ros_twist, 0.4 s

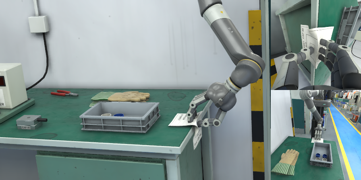R 445 58 825, 71 0 -71, 71 0 71, 13, tips 0 -18 173, 30 19 177, 0 19 177, -30 20 177. Camera 54 1615 1418, 36 -89 -27, -93 -35 -10

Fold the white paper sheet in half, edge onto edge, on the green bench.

twist: {linear: {x: -0.014, y: 0.000, z: 0.012}, angular: {x: 0.00, y: 0.00, z: 0.00}}
gripper: {position: 0.005}
thumb: {thumb_x: 0.000, thumb_y: 0.005, thumb_z: -0.001}
index: {index_x: 0.000, index_y: -0.007, index_z: 0.001}
middle: {middle_x: 0.000, middle_y: -0.002, middle_z: 0.001}
ring: {ring_x: 0.000, ring_y: -0.004, ring_z: 0.001}
